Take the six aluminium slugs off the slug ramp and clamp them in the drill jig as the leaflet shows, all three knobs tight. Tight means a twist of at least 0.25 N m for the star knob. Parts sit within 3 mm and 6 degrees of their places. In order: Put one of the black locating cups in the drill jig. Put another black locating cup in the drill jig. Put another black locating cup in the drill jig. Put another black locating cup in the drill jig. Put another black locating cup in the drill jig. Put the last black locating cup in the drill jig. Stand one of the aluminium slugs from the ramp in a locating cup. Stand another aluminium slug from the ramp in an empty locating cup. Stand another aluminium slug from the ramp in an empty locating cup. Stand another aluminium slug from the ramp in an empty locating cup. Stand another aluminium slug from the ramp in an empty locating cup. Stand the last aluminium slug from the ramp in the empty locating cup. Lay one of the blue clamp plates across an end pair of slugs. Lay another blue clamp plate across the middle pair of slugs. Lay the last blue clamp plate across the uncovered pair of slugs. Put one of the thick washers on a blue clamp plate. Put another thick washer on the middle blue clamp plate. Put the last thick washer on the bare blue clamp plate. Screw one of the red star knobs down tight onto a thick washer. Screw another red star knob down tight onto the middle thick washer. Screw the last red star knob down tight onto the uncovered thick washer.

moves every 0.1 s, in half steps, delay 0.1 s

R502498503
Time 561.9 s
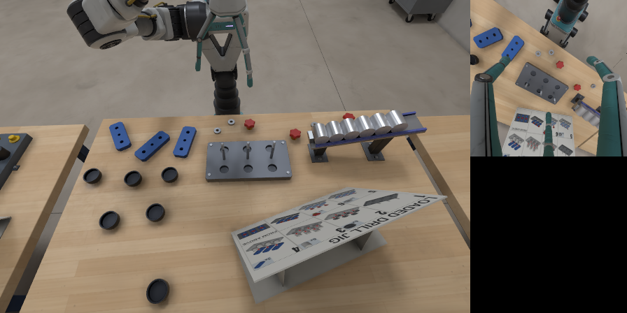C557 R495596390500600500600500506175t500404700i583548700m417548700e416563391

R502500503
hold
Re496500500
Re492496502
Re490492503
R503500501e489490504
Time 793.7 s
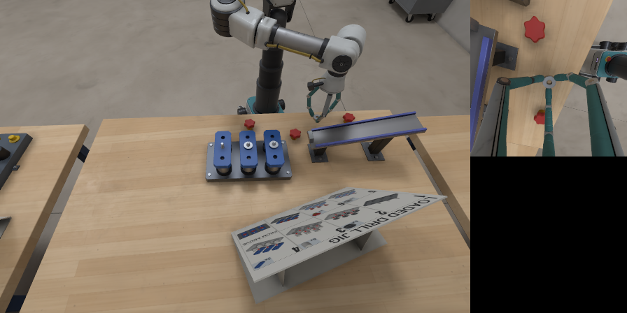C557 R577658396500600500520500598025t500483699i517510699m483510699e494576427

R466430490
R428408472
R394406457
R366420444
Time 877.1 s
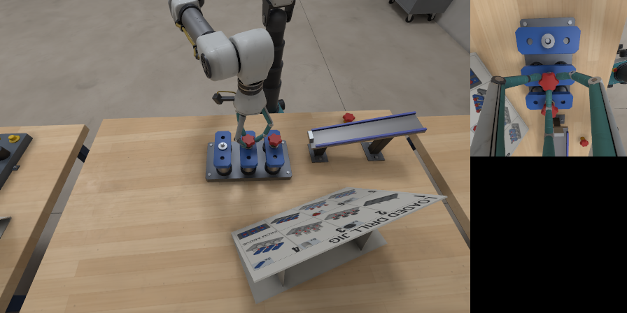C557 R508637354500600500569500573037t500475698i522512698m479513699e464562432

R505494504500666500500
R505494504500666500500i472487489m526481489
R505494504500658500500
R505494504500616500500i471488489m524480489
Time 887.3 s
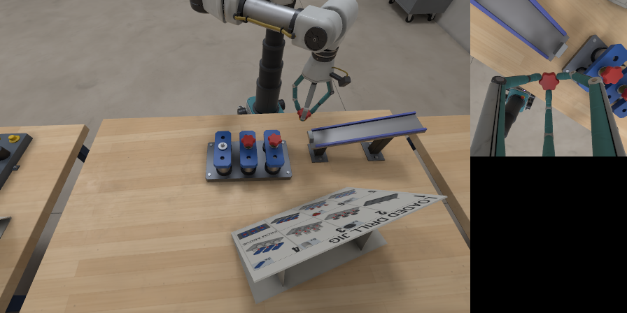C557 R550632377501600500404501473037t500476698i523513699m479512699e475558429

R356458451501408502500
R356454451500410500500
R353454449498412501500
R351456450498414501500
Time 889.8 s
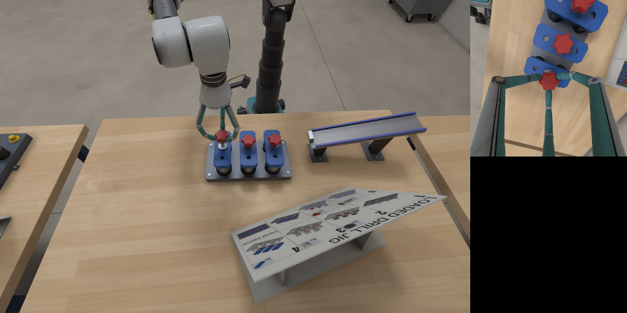C557 R486631353500600501487501401037t500475698i523513699m479512699e454557437

R500518504
R501516502
R501514502
hold
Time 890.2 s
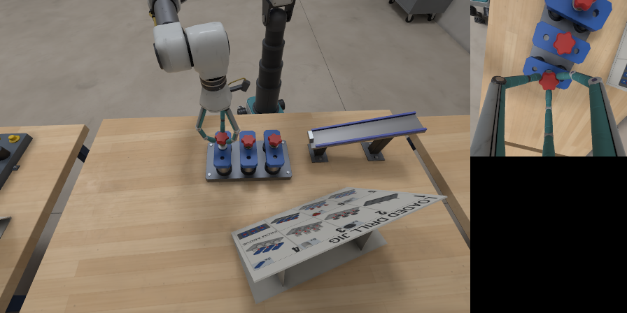C557 R486634353500600501487501401037t500475698i523513699m479512699e454558437

hold
R502498503
hold
hold
R502498503500504500500
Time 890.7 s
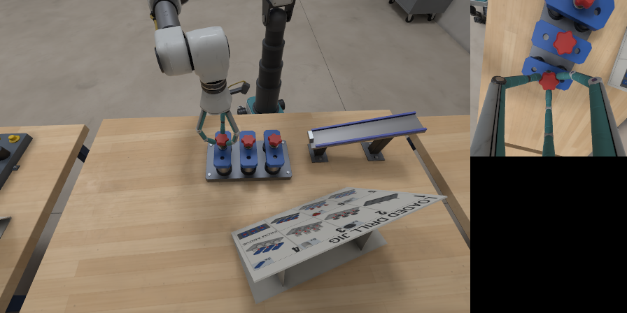C557 R486635353500600501488501401037t500475698i523513699m479512699e455559437

R502500503500510500500
R502502503500530500500
R502502503500552500500
R502500503500588500500
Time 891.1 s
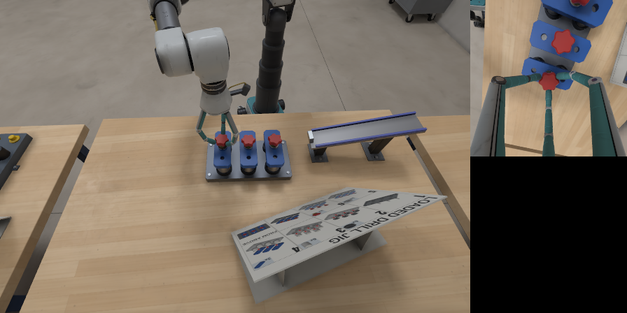C557 R486636353500600501475501403037t500475698i523512699m479512699e455559437

R502498503498618501500
R502498503498640501500
R504498502500650500500
R503498501500654500500
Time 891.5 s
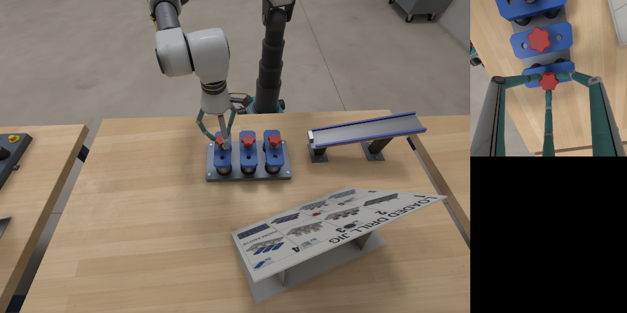C557 R486636353500600500420500439037t500475698i523512699m479512699e454559437

R503498501500656500500
R501498502500656500500e502496499
R502498503498656501500
R501498502498656501500
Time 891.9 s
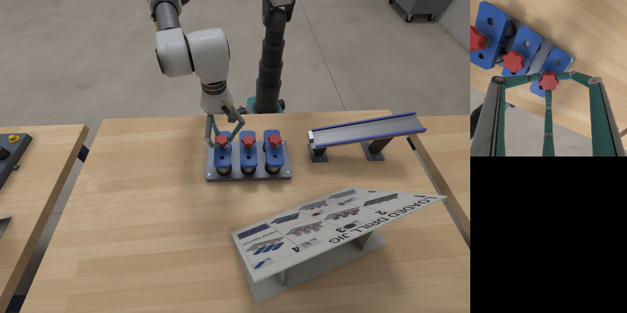C557 R486636353500600500402500518037t500475698i522512698m479512699e454559437

R501498502500656500500
R499498503500656500500
R500498504500656500500
R499498503500656500500
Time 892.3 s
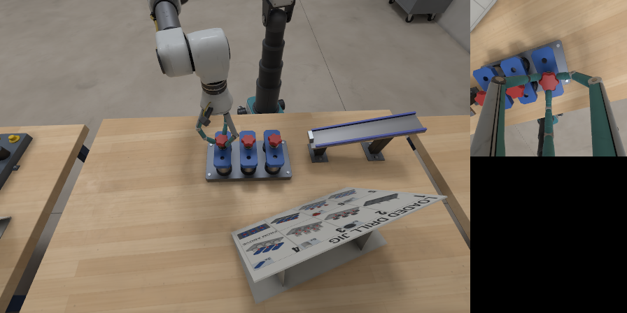C557 R486636353500600500447500585037t500475698i522512698m479512699e454559437

R499498503500656500500
R499496503500656500500
R499496503500656500500
R499496505501656502500
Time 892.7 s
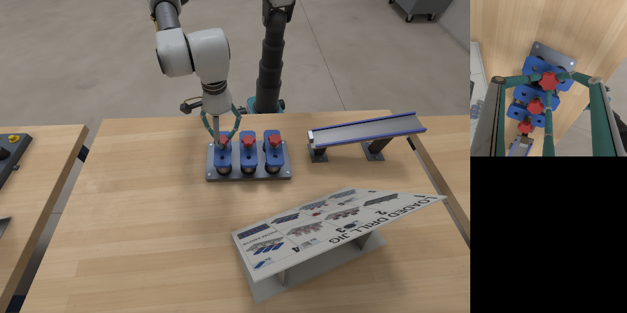C557 R487636353500600500528500596037t500475698i522512698m479512699e454559437

R499496505501656502500
R500496504501656502500
R500496504500656500500
R500496504500656500500
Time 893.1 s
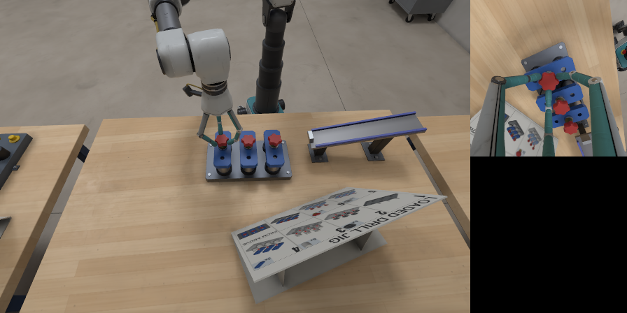C557 R487636353500600500590500544037t500475698i522512698m479512699e454560437

R500496507500656500500
R500496504500656500500
R500496504500656500500
R501496506500656500500
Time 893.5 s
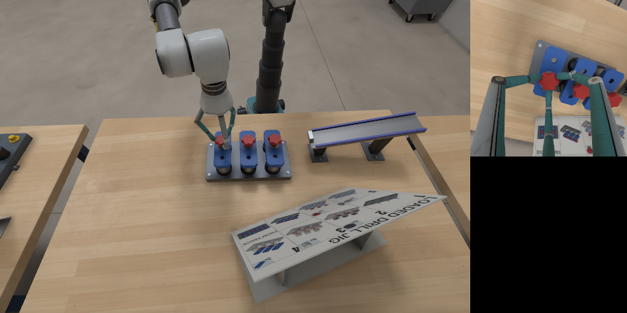C557 R486636353500600500593500463037t500475698i523512698m479512699e454560437

R501498506500650500500e503498498
R501498506500610500500
R501496506500564500500
hold
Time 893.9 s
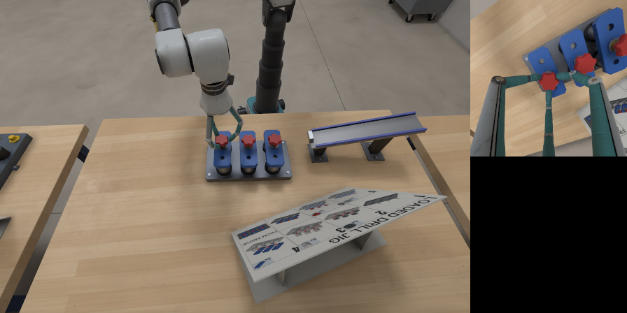C557 R486636353500600500553500415037t500475698i523512698m479513699e454560437

hold
Rt501517496i475486491m524485491
hold
Rt500513497i481489494m518488494
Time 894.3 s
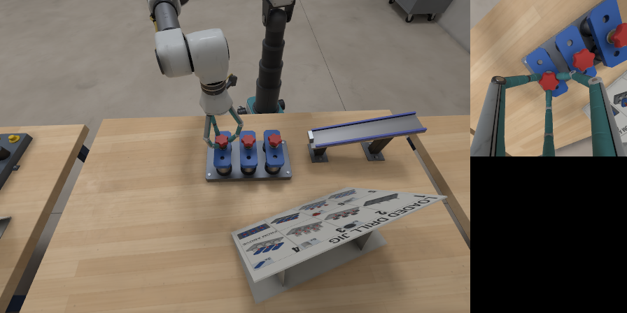C557 R486636353500600500547500412037t500476698i523513699m479513699e454560438

R503494505500496500500t500504499i494496498m506496498
R503492505500490500500t500499500i501500500m499500500
R505492504500472500500t500498500i501500500m499500500
R504494502500448500500t500498500i501500500m499500500
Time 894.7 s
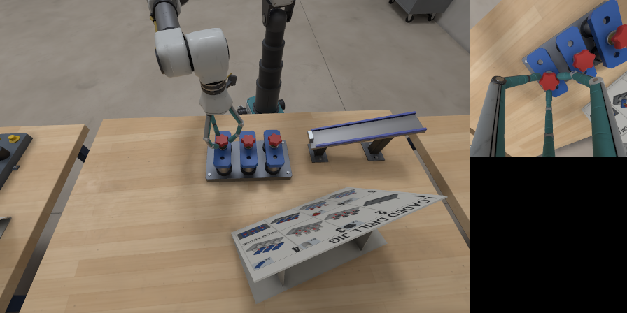C557 R486636353500600500551500414041t500474699i524514699m477514699e454559438

R504494502500410500500t500498500i502500500m499501500
R502496503500378500500t500495500i504502500m496504500
R502496503500354500500t500494500i504502500m494504499
R502498503500344500500t500496501m495503500
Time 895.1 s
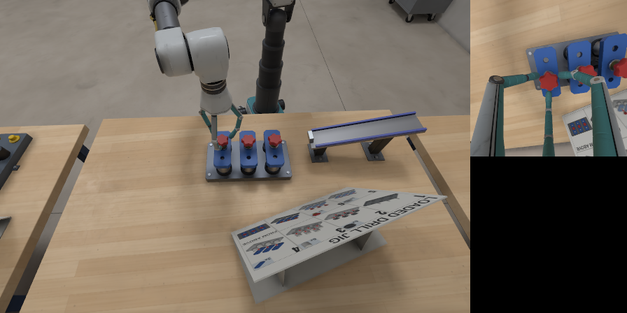C557 R486635353500600501589500454051t500468699i528516699m472517699e454559437

R502498503498340501500t500498501m498501500
R503498505498338501500m500500501
R503496505498338501500m501499500
R502496503500338500500
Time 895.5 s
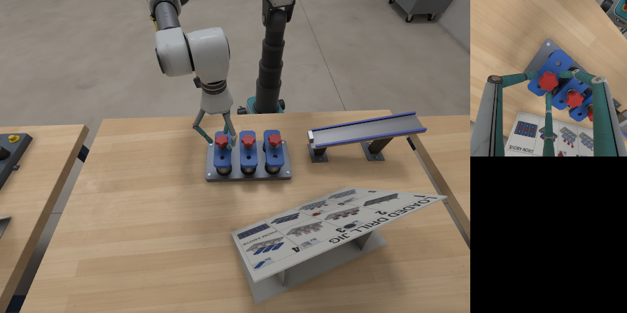C557 R487636354500600500593500537055t500466700i529516699m470518700e454560438

R502496503500340500500
R502498503500340500500
R502498503500340500500
R502496503498338501500
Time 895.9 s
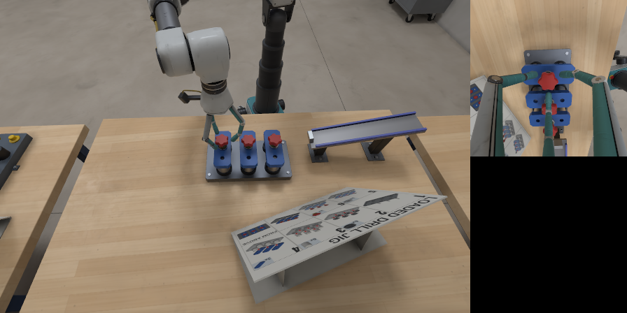C557 R486636354500600500532500595054t500466700i529516699m471517699e454560437

R502496503498338501500
R504496502498338501500
R501498502500338500500
R501498502500338500500
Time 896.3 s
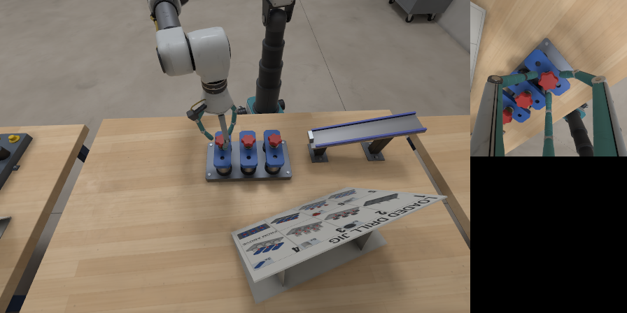C557 R486636354500600499448500586054t500466700i529516699m471517699e454560438

R501498502500338500500
R502496503500338500500
R502496503500338500500e505496497
R502496503500340500500
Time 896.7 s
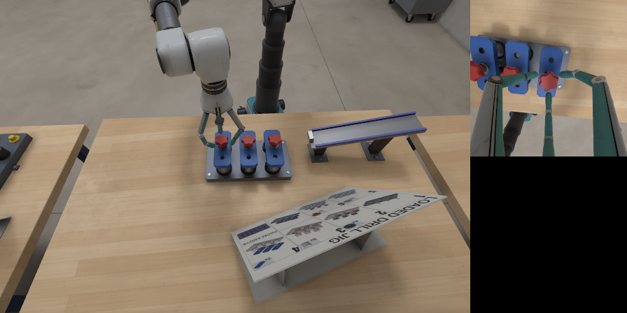C557 R486636353500600500401500516054t500466700i529516699m471517699e454560437

R502496503500340500500
R502496503500340500500
R502496503500338500500
R502496503500338500500
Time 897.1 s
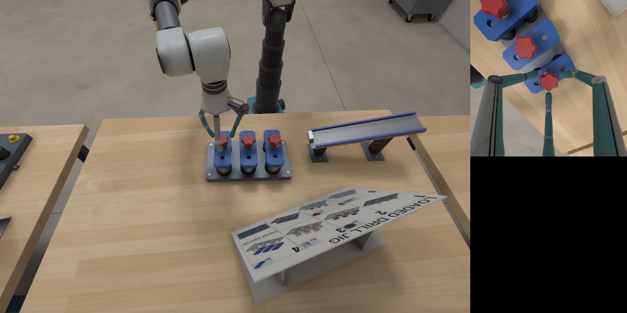C557 R486636353500600500424500435054t500466700i529516699m471517699e454559437

R500496504500338500500
R500496504500346500500
R499496503500386500500
hold
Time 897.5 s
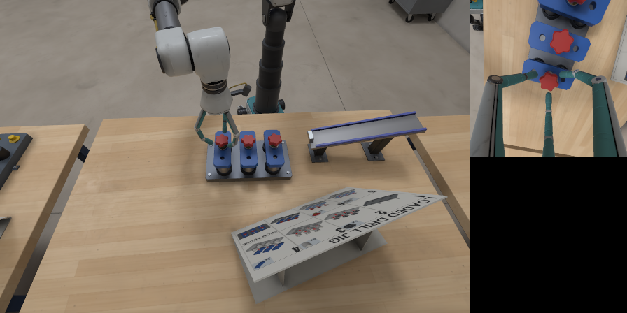C557 R486636353500600500495500400054t500466700i529516699m471517699e454559437

R501496502500472500500
hold
hold
hold
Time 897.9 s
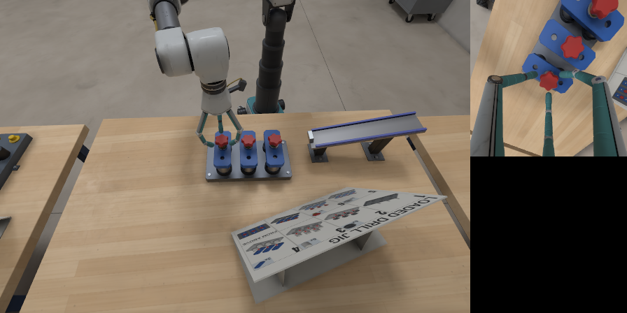C557 R486635353500600500508500400054t500466700i529516699m471517699e454559437

R502498503500518500500t500503500i498499500m502499500
R503498505500540500500t500508500i494496500m507496500
R503498505500580500500t500511500i490495500m510494500
R502496503500616500500t500503499i496498499m504498499
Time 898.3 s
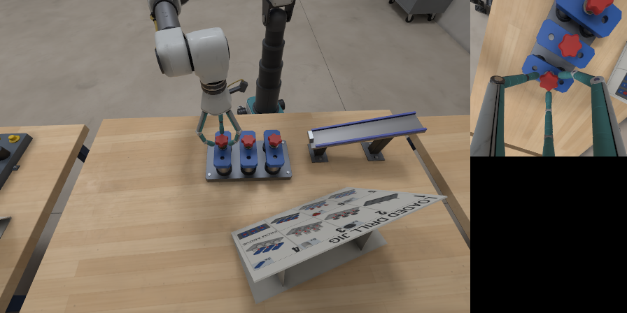C557 R486636353500600501496501400044t500472700i525514699m475514699e454559437

R502496503500644500500t500508497i489494497m511493496
R502496503500656500500t500516495i479489493m520487493
R502496503500662500500t500520494i474487491m524484491
R502496503500664500500e503500498
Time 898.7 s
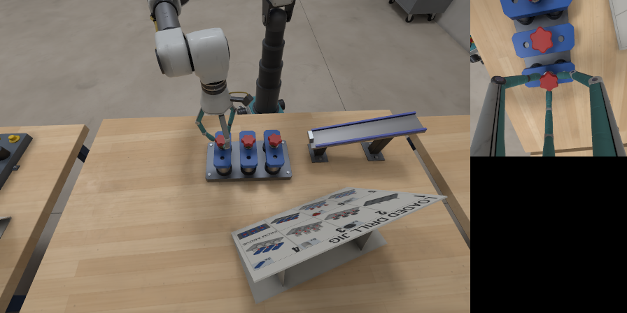C557 R486636353501600500430501429040t500474699i524513699m478514699e454559437

R502496503500664500500
R502496503500664500500i474487491
R502496503500664500500
R502496503500664500500
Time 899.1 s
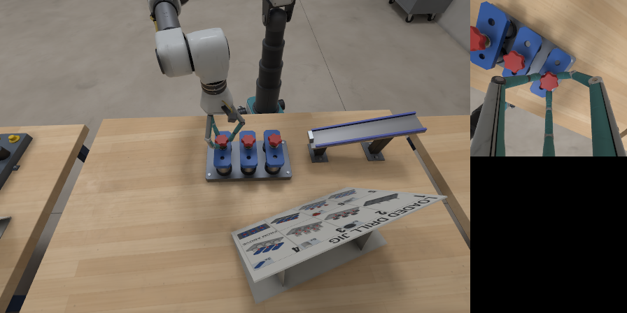C557 R486636353501600500402501519040t500475698i524513699m478514699e454559438

R500496504500664500500
R500496504501664502500
R501496506501664502500
R503496505500664500500
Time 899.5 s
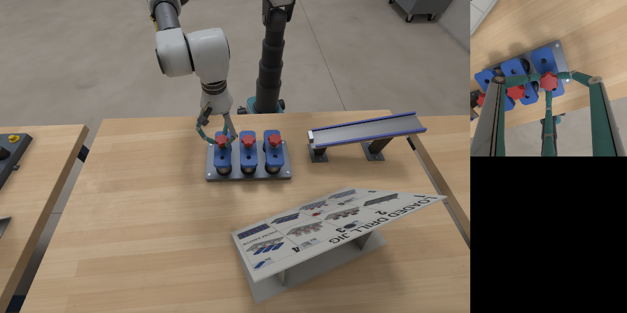C557 R486636353500600500452500588040t500474698i524512699m477513699e454560437

R503496505500664500500
R501496506500664500500i474488491m523485491e503500498
R503496505500664500500
R503496505500664500500
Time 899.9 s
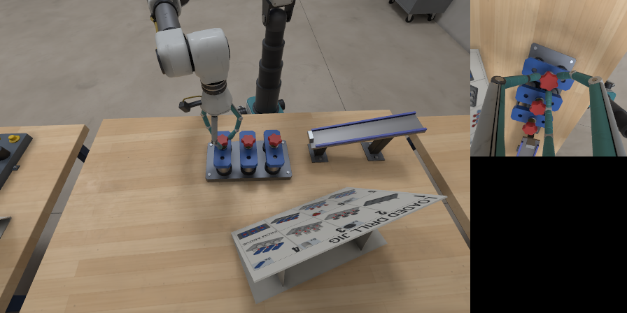C557 R486636353500600500527500596040t500474698i523513699m477513699e454560438

R503496505500664500500
R503496505500664500500
R503496505500664500500
R503496505500664500500
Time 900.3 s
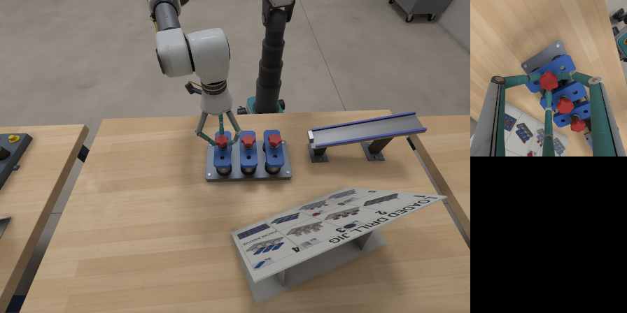C557 R486636353500600500595500531040t500474698i523513699m477513699e454560437

R503496505500664500500
R503496505500664500500
R502496503500664500500
R502496503500656500500e507500496
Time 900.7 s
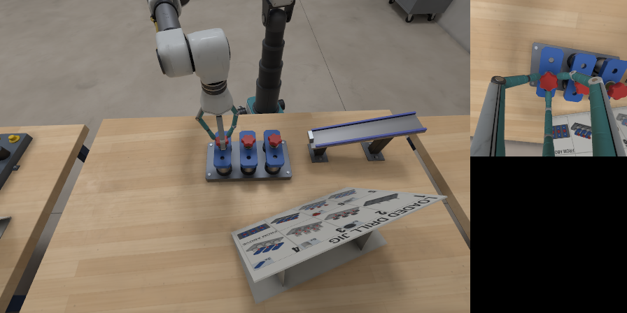C557 R486636353500600500584500446040t500474698i523513699m477513699e454560437

R502496503500614500500
R502496503500568500500
hold
hold
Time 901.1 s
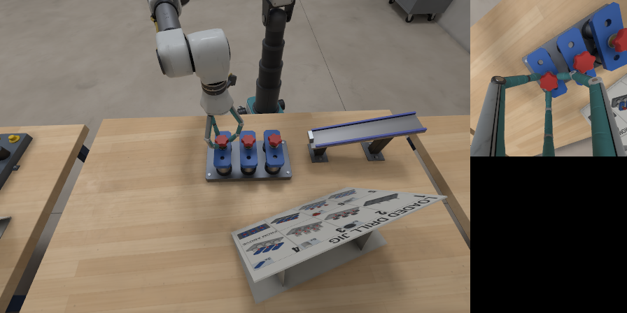C557 R486636353500600501548501412040t500475698i523513699m477513699e454560437

hold
hold
R502496503500496500500t500514497i481490494m518489494
R502496503500490500500t500505499i494497498m506496498
R502494503500472500500t500499500i501500500m499500500
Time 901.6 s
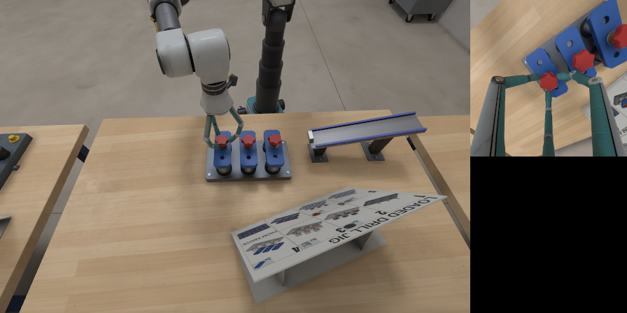C557 R486636353500600501548501412040t500474699i523513699m476513699e454560437

R502494503500448500500t500499500i501500500m499501500
R502494503500410500500t500498500i502500500m499501500
R502496503500378500500t500498500i502501500m499502500
R502496503500354500500t500496500i503502500m498502500
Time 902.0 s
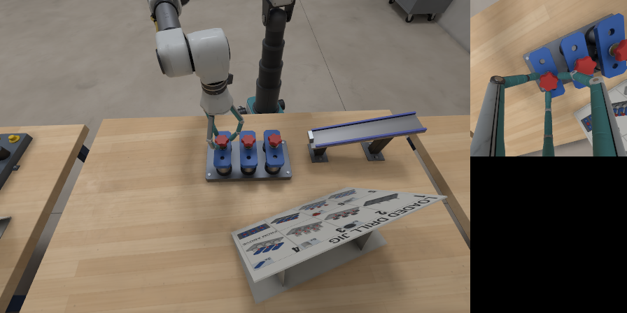C557 R487636353500600501572501431045t500472699i525514699m474514699e455560437

R502498503500344500500i503502500
R502498503500340500500t500497500i503501500m498501500
R502498503500340500500
R502498503500338500500t500499501
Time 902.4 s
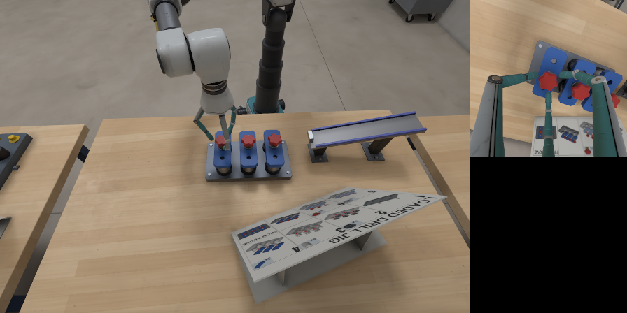C557 R487636353500600501600500506053t500467699i529516699m472516699e455560437

R502498503500338500500
R502498503500338500500t500499500
R500498504500338500500
R500498504499338498500
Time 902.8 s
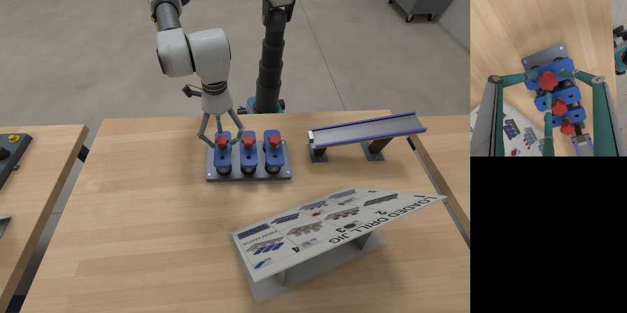C557 R487636354500600500560500580054t500466699i529516699m471516699e455560437

R500498504499338498500
R502496503499340498500
R502496503498340501500
R504496502498340501500
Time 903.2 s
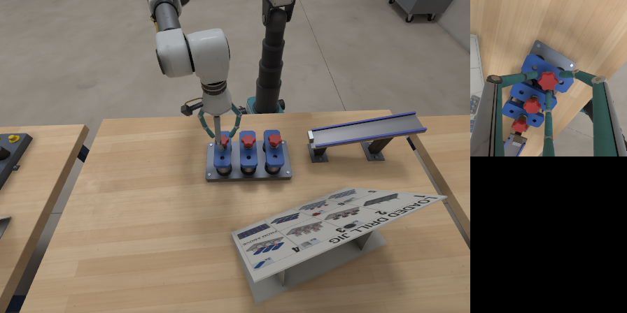C557 R486636354500600500478500597054t500466699i529516699m471516699e454560437

R502496503498338501500e500492500
R502496503500338500500
R501496502500338500500
R501496502500338500500
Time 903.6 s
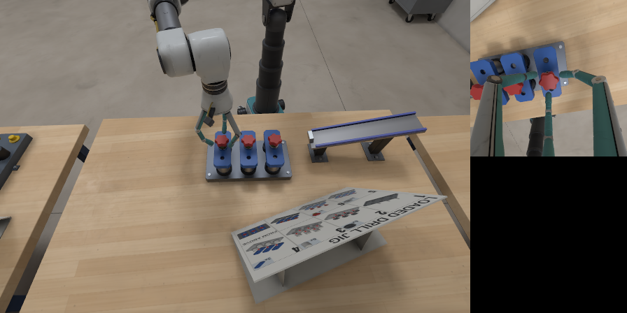C557 R486636354500600500417500555054t500466699i529516699m471516699e454559438

R500498504500338500500
R500496504500338500500
R500496504500340500500
R499496503500340500500
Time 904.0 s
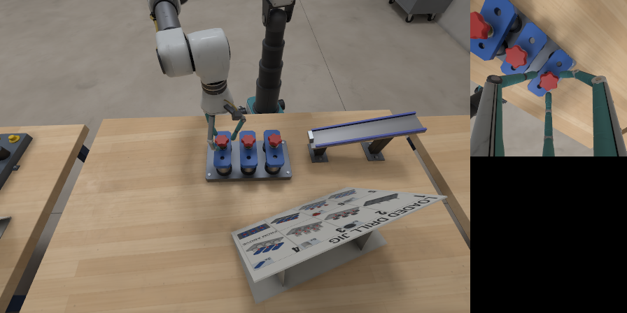C557 R486636353500600500408500462054t500466699i529516699m471516699e454559438

R501498502500340500500
R502498503500338500500
R502498503500346500500
R502496503500386500500
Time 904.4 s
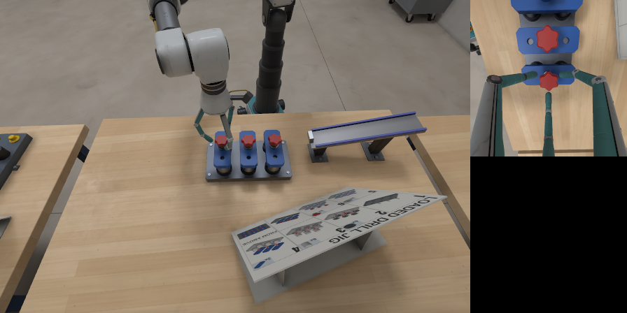C557 R486636353501600500469500405054t500466699i529516699m471516699e454559438

R502496503500434500500
R502496503
hold
hold
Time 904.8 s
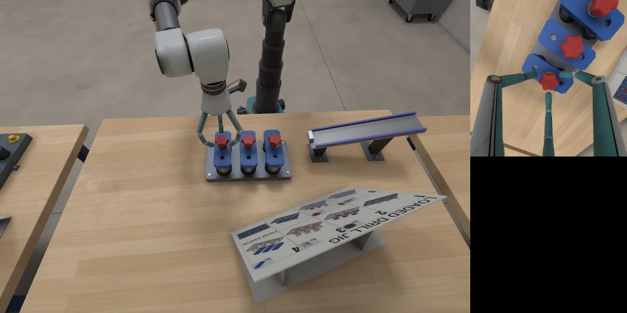C557 R486636353501600500507500400054t500466699i529516699m471516699e454559437

hold
R502496503500516500500t500502500i498499500m502499500
R502496503500538500500t500508500i494497500m507496500
R502496503500580500500t500511500i490495500m510495500
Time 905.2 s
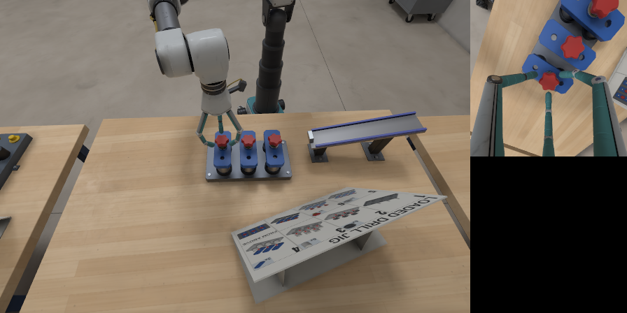C557 R486636353501600501501500400048t500469699i527515699m474515699e454559437

R502496503500616500500t500502500i498499500m502499500
R502496503500644500500t500505498i490495497m509494497
R502498503500656500500t500514495i480490493m519488493
R503498505500662500500t500519494i474486491m525484491
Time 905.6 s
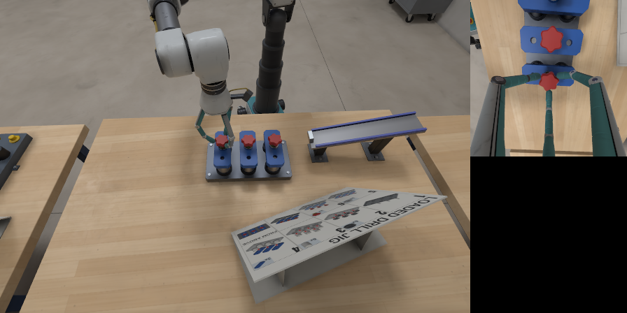C557 R486636353501600500439501421039t500475698i523512699m478514699e454560437

R501496506500664500500
R500496504500664500500t500517495
R500496504500664500500e504494495
R500496504500664500500i474488491m523485491
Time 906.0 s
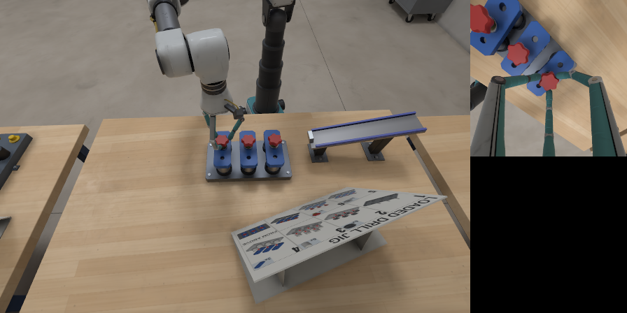C557 R486636353501600500400501497038t500475698i524512698m479514699e454560438

R500496504500664500500
R500496504500664500500
R500496504500664500500
R502496503500664500500
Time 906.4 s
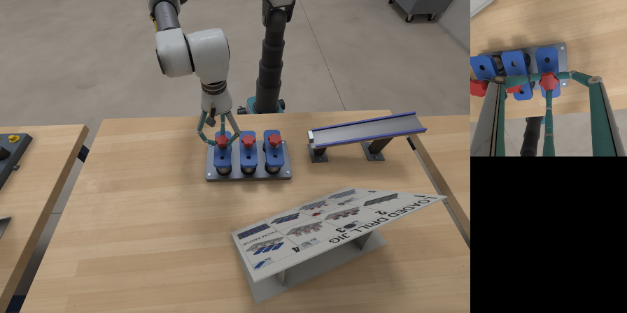C557 R486636353500600499434501575038t500475698i523511698m479513699e454559438

R502496503500664500500
R502496503500664500500
R500496504500664500500
R500496504500664500500
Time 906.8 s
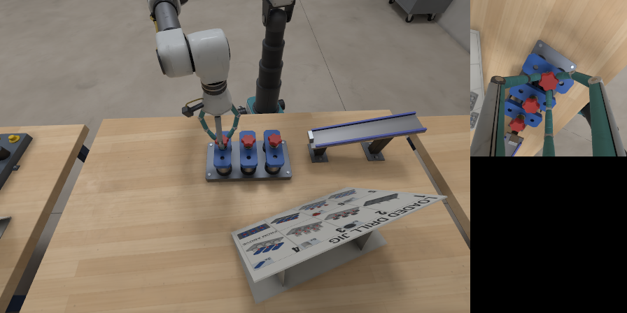C557 R486636353500600499515501599038t500475698i523512698m478513699e454559438

R500496504500664500500
R500496504500664500500
R500496504500664500500
R500496504500664500500
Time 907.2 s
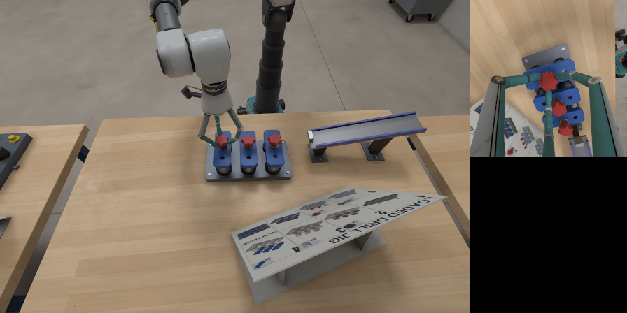C557 R486636353500600500586501551038t500475698i522512698m478513699e454560438

R500496504500664500500
R502496503500664500500
R502496503500664500500
R502496503500664500500
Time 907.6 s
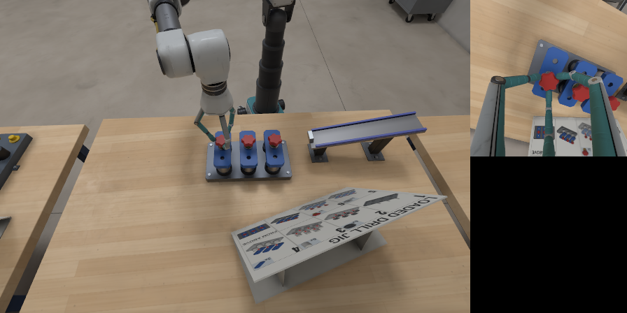C557 R486636353500600500597500477038t500475698i522512698m478513699e454560437

R502496503500656500500
R502496503500616500500
hold
hold
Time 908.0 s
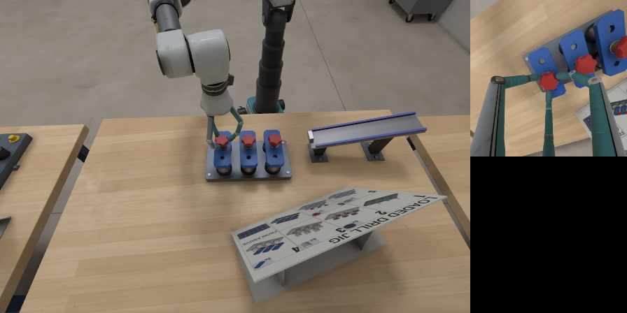C557 R486636353500600501552501414038t500475698i522512698m478513699e455561437

hold
hold
hold
R501494502500498500500t500513497i482490494m519490494
R501494502500492500500t500504499i494497498m506496498
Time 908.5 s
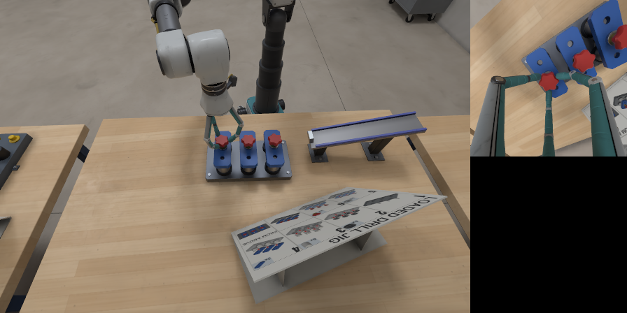C557 R486636353500600501549501413038t500475698i522512698m478513699e455561437

R501496502500472500500t500499500i501500500m499500500
R502496503500448500500t500499500i501501500m499501500e505494497
R502498503500410500500t500499500i501501500m499502500
R502498503500378500500t500498500i502501500m498502500
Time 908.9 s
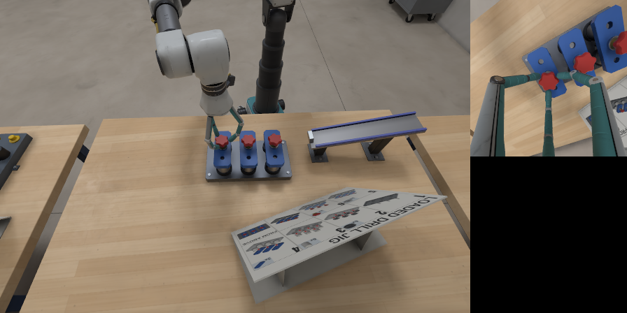C557 R486636353500600501558501419042t500473698i524513699m477513699e455560437

R502498503500356500500t500496500i504502500m496503500
R502496503500344500500t500495500m496502500
R502496503500340500500t500496501i503502501m497501501
R502496503500340500500
